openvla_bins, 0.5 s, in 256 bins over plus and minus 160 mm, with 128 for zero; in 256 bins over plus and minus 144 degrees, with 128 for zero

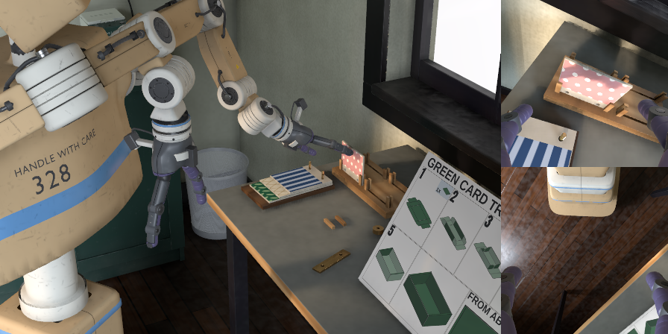R -118 81 1361, 2 89 46, 47 -42 78, 126, tips 0 -74 146, 0 74 147. L 191 -37 2033, 75 33 57, 60 1 -80, 111, tips 0 65 146, 0 -63 147. Base. Camera 1015, -2 -89 -46

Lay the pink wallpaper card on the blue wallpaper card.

128 128 128 128 128 128 255 128 128 128 128 128 128 152 139 140 146 136 132 225 128 128 128 128 128 128 128 128 128
